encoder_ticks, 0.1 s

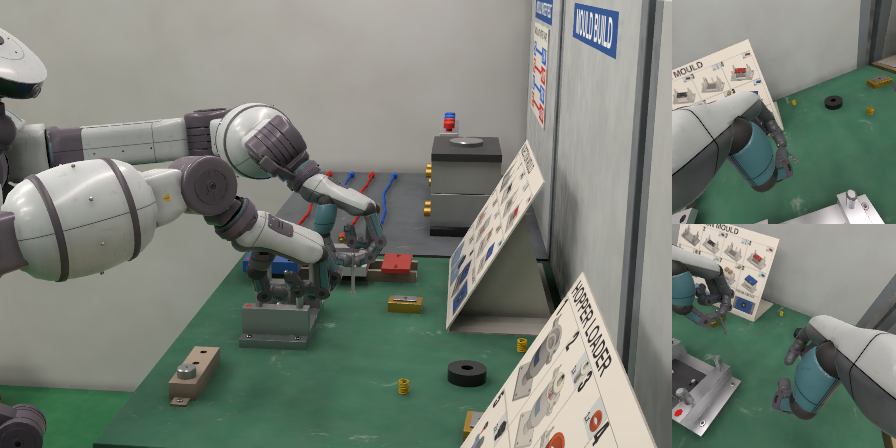R joints -8 93 57 113 86 -56 42, 710 -459 916, 9 32 -94, 99 -15 4, 12, tips 24 35 133, 26 82 136, 9 54 93. L joints 132 8 -85 88 55 -68 77, 823 -287 912, 7 -27 -96, -97 21 -13, 0, tips 24 -45 133, 28 -67 135, 9 -55 82. Torso joints 222. Camera 597 -1798 1381, 12 96 -25, 99 -13 -1
1952,3100,2698,3335,3026,1414,2530,12,24,35,133,26,82,136,9,54,93,3553,2141,1085,3052,2670,1273,2930,0,24,-45,133,28,-67,135,9,-55,82,222

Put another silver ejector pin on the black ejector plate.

1986,3083,2722,3358,2980,1278,2466,13,24,35,133,25,82,135,9,54,92,3589,2126,1068,3080,2687,1207,2930,0,25,-49,131,29,-63,133,9,-56,79,221
